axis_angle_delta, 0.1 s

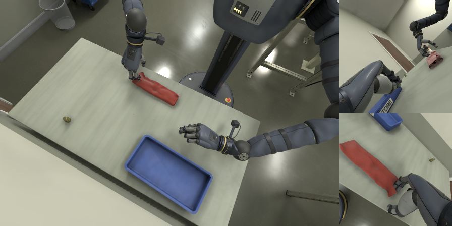R 437 -283 908, -25 -3 -97, 96 12 -26, 48, tips 15 15 125, 24 78 126, 6 78 125, -10 40 66, -21 39 60. L 578 27 931, 30 -77 -56, -4 57 -82, 0, tips 15 -43 125, 24 -50 125, 6 -49 125, -10 -41 62, -22 -40 56. Camera 756 48 1536, -33 -16 -93, -54 84 5

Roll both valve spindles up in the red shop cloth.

right position: -0.4 0.0 0.4; gripper: 4.8; thumb: 0.0 0.0 0.0; index: 0.0 -0.1 -0.1; middle: 0.0 0.0 0.0; ring: 0.0 0.0 0.0; little: 0.0 0.0 0.0
left position: 0.0 0.0 0.0; thumb: 0.0 -0.6 -0.2; index: -0.1 0.2 -0.1; middle: 0.0 0.2 -0.1; ring: 0.0 0.0 0.0; little: 0.0 0.0 0.0
